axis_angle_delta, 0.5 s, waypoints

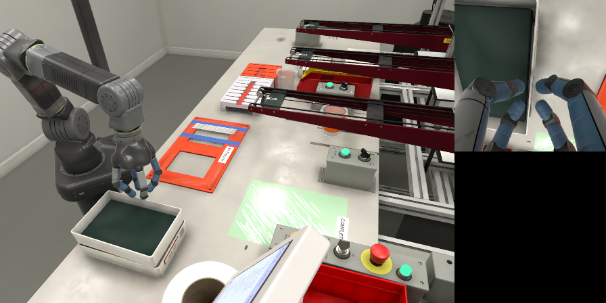R 474 161 121, 10 -8 -99, -7 99 -8, 25, tips 0 -20 146, 21 0 146, 0 21 146, -21 0 146. Camera 1113 150 684, -73 29 -61, 41 91 -6

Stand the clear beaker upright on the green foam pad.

position: 0.1 0.6 0.4; rotation: 0.07 -0.29 0.95 4.2; gripper: 4.0; thumb: 0.0 -0.9 0.0; index: 0.9 0.0 0.0; middle: 0.0 0.9 0.0; ring: -0.9 0.0 0.0
